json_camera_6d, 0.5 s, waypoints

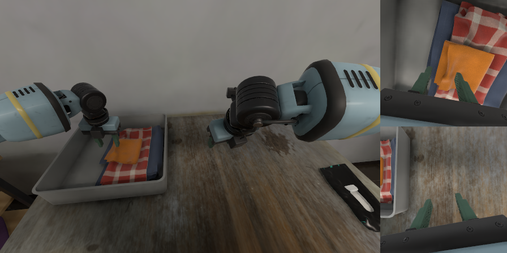R 92 47 449, -13 43 89, 95 -19 23, 50. L -315 66 568, -10 72 69, 99 0 14, 50. Base. Head 0 40. Camera 1266, 0 -76 -64
{"right": {"position": [0.092, 0.047, 0.449], "rotation": [-0.274, -0.882, 0.384, 0.953, -0.195, 0.232], "gripper": 0.050}, "left": {"position": [-0.315, 0.066, 0.568], "rotation": [-0.100, -0.694, 0.713, 0.990, 0.001, 0.140], "gripper": 0.050}, "base": [0.000, 0.000, 0.000], "head": [0.000, 0.700]}

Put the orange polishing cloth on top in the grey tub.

{"right": {"position": [0.092, 0.047, 0.449], "rotation": [-0.267, -0.881, 0.391, 0.956, -0.189, 0.225], "gripper": 0.050}, "left": {"position": [-0.311, 0.036, 0.523], "rotation": [-0.101, -0.695, 0.712, 0.990, -0.001, 0.140], "gripper": 0.050}, "base": [0.000, 0.000, 0.000], "head": [0.002, 0.701]}
